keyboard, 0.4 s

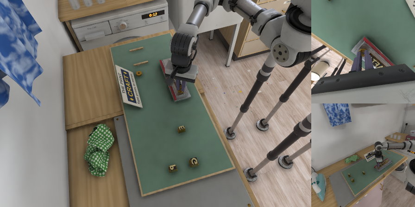R 45 687 507, 0 100 0, -95 0 32, 10. Base. Camera 1624, -7 84 53, 100 8 0

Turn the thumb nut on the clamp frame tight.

> a1 q48
